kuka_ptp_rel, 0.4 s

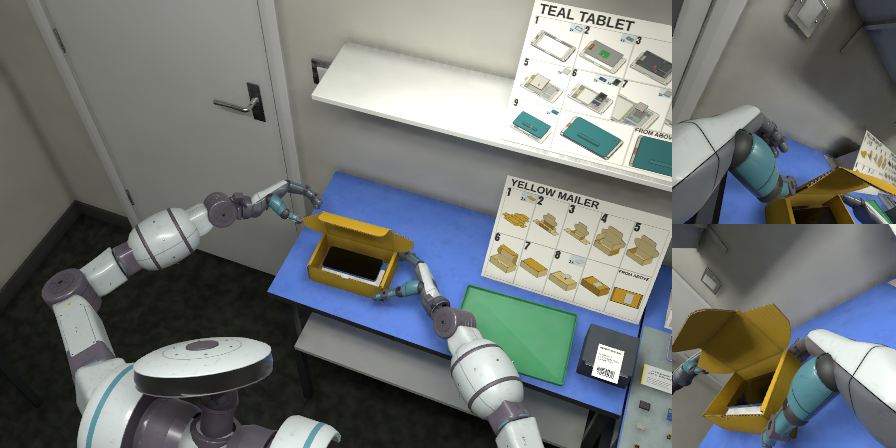R joints 83 65 -60 109 111 -15 35, 756 -162 841, 2 94 -34, 100 -2 0, 119, tips 21 -8 153, 31 137 149, 6 134 154. L joints 97 52 -63 99 101 -25 49, 849 90 927, -2 -94 -34, -100 2 0, 44, tips 21 -27 153, 29 -91 155, 6 -91 154. Torso joints 279. Base. Camera -277 -493 2487, 56 25 -79, 34 -94 -6

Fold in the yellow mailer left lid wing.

R: PTP_REL {A1 -0.05, A2 -0.01, A3 0.01, A4 0.00, A5 0.04, A6 0.01, A7 -0.06}
R: GRIP(108.7)
L: PTP_REL {A1 -0.07, A2 1.38, A3 -1.17, A4 2.99, A5 -3.04, A6 1.57, A7 3.72}
L: GRIP(47.4)
L: SET_thumb({thumb_x 0.2, thumb_y 1.7, thumb_z 0.6})
